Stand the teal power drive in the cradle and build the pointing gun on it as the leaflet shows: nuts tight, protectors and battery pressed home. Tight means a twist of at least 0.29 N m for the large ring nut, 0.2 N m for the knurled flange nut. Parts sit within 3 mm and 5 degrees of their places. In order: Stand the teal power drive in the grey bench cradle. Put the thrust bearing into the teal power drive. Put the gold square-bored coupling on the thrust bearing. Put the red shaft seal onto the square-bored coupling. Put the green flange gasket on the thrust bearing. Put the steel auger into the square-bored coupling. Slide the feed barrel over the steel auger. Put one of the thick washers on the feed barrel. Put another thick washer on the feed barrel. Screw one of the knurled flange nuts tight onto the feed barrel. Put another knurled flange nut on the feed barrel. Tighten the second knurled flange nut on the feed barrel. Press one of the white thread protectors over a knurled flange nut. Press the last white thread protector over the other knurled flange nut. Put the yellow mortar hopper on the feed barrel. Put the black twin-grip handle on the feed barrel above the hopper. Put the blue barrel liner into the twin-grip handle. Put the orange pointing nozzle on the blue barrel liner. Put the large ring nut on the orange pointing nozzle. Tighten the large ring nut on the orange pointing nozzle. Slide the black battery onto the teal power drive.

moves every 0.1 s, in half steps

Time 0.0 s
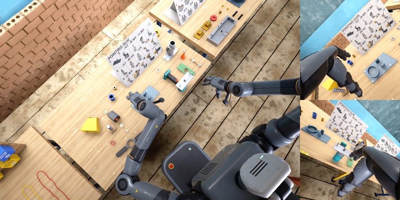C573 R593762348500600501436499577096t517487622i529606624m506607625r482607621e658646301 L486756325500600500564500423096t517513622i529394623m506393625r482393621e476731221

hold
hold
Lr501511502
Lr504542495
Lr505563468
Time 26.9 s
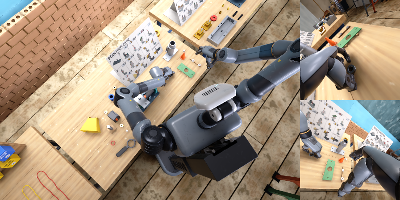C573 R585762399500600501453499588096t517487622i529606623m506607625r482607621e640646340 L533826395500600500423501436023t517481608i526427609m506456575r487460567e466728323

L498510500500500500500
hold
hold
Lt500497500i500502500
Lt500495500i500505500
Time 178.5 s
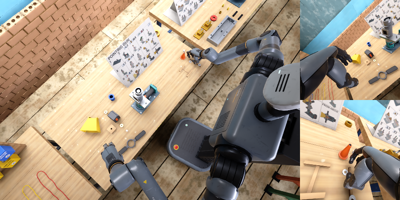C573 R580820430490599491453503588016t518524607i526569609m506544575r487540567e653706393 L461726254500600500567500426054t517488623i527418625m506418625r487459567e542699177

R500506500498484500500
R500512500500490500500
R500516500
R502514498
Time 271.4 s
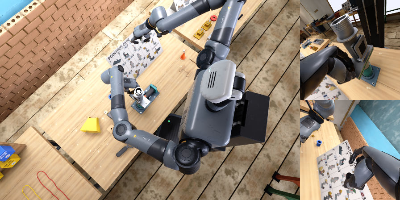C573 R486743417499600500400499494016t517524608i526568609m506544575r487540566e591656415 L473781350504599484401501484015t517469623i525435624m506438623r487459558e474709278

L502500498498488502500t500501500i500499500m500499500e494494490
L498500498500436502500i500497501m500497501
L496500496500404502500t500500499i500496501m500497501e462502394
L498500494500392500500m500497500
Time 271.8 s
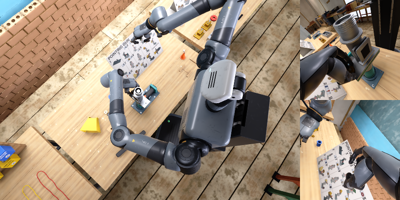C573 R486743417499600499400499494016t517524608i526568609m506544575r487540566e591656415 L473780350509599486414500450021t516472623i525433625m506436624r487460559e470708267

L498500496500396500500t501500500i500501500m500499501r500500508
L498502498500406502500t501496500i500504499m500502500r500500507e484478408
L500502498502414502500t501491499i500506499m500505499r500499503
L502500498502446500500t501488497i500506498m500505498r500500497
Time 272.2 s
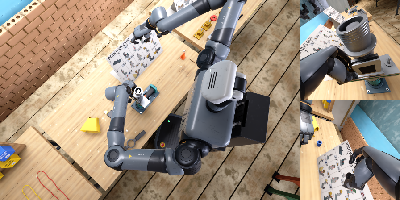C573 R486743417499600499400499494016t517524608i526568609m506544575r487540566e591656415 L473781350516599494468499405018t517470623i525435624m506436624r487460565e467705247

L502498500502486498500r500500497
L498500502502528500500t501490497i500504499m500506498r500500497
L500500502500564500500t501494499i500502500m500504499r500500497
L500498502500584500500t500493498i500503500m500504499
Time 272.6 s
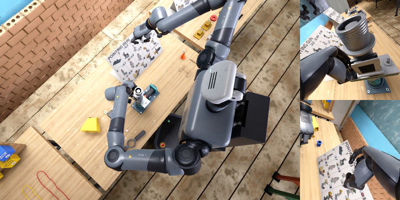C573 R486743417499600500400499494016t517524608i526568609m506544575r487540566e591656415 L473781350515599492453500412016t518468623i525436624m506436624r487459561e467706250

L502500502500596500500t500492498i500504499m500505499r500499497
L502500502500606500500t500490497i500505499m500505498e525504616
L504500502500608500500r500499498
L504500500498590500500t500494498i500502499m500503499
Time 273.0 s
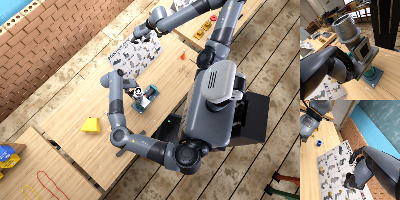C573 R486743417499600500400499494016t517524608i526568609m506544575r487540566e591656415 L473781350506599485405501468015t518469623i525437624m506437623r487458558e472708273

L502498500498546500500t500499500i500500499m500501500r500501501
L500498500498494502500t500501500i500498500m500499500
L500500498498440502500i500497501m500498500e472498438
L498500496500406502500t500501500i500497501m500497500
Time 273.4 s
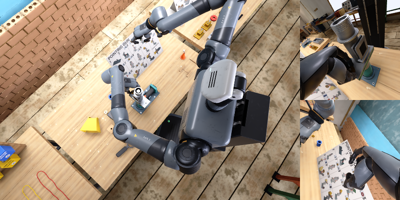C573 R486743417499600499400499494016t517524608i526568609m506544575r487540566e591656415 L474781350506599484405500469020t518472623i525435624m506436623r487459558e472708274

L496500496500394500500i500497500m500497500e467496380
L498500496502396500500t499500500i500499500m500498501r500500508
L500502496502404500500t499495499i500502500m500501500
L500502498500414500500t500490498i500505499m500504499r500500503e488470428
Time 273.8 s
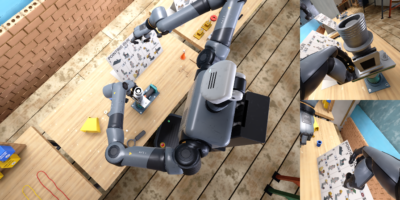C573 R486743417499600500400499494016t517524608i526568609m506544575r487540566e591656415 L473781350515599492453500412021t517471623i525434624m506434624r487460565e467706251

L502500498502444498500t501487497i499506499m500506499r500500497
Lt501490497m500505499r500500497
L500500502500524500500t502490497i500505499r500500497
L500500502500562502500t502490497m500505498r500500497
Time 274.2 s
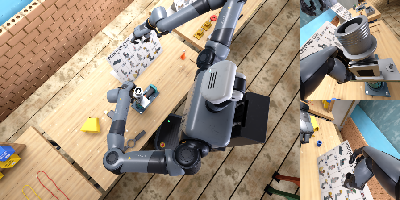C573 R486743417499600500400499494016t517524608i526568609m506544575r487540566e591656415 L473781350517598494468500405015t517468623i525436624m506436624r487460562e466704247

L502500504500584500500i500506498
L504500504500596500500r500499497
L504498502500604500500
L504498500498608500500
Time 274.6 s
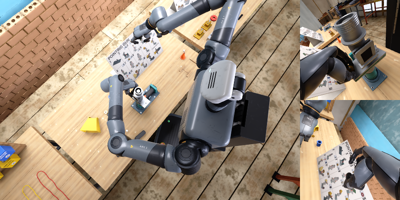C573 R486743417499600500400499494016t517524608i526568609m506544575r487540566e591656415 L473781350509599487415501448015t517468623i525437624m506437623r487459558e470708266

L504498500498596500500t501489497i500505499m500503499r500499498
L504498500498554500500
L504498498498518500500
hold
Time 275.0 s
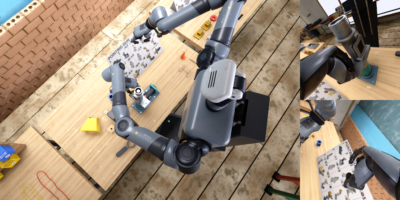C573 R486743417499600499400499494016t517524608i526568609m506544575r487540566e591656415 L473781350503599484401501490015t517469623i525437624m506437623r487458556e475708280

hold
hold
L500500500498496502500t500493498i500503499m500502499
L500500498500488502500t500498500i500501500m500501500e490492488
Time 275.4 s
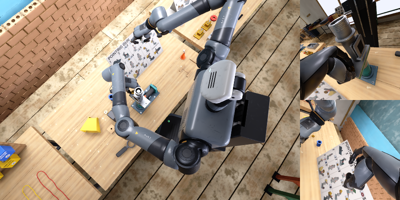C573 R486743417499600499400499494016t517524608i526568609m506544575r487540566e591656415 L473781350503599484401501489015t517469623i525437624m506437623r487458556e475708280

L500500498500452502500t500501500i500499500m500499500
L498500496500412500500t501501500i500498500m500498500
L498500496500396500500t501501500i500498500m500497500e467504382
L498500496500394500500m500500501r500502510
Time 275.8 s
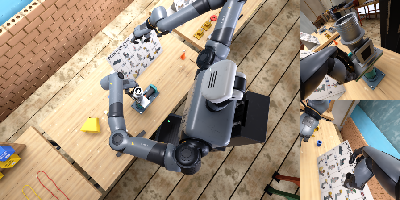C573 R486743417499600499400499494016t517524608i526568609m506544575r487540566e591656415 L473781350510599486421500439020t517472623i525435624m506435623r487458556e469708263

L498500496502402500500t500495499i500501500m500500501e482484398
L498500498502412500500t500490498i500504500m500503500r500501505
L500500498502434500500t501487497i500506499m500505499r500499498e492474446
Lm500505498r500500497
